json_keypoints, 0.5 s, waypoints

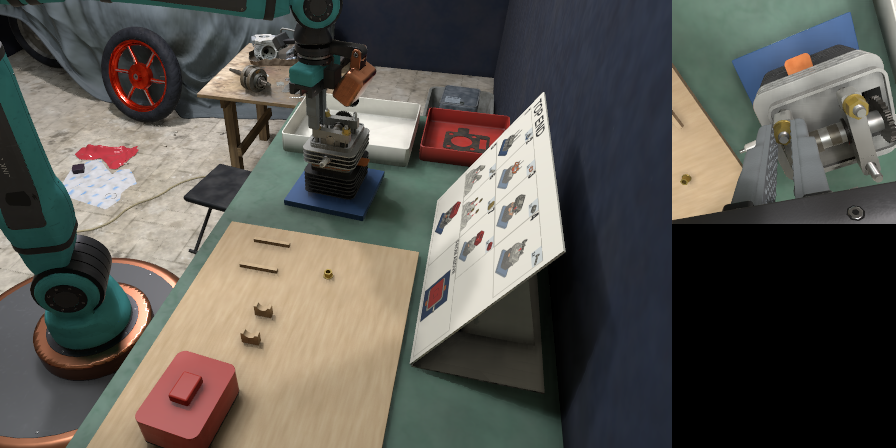R 597 45 958, 0 0 -100, 54 84 0, 12. Camera 544 -861 1442, 8 77 -63, 100 -10 0
{"arm": {"points": [597.3, 44.0, 1078.4, 588.4, 31.0, 958.4, 605.8, 58.2, 958.5]}}

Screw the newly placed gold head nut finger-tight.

{"arm": {"points": [596.7, 44.7, 1078.3, 584.3, 48.2, 958.3, 609.8, 41.8, 958.4]}}
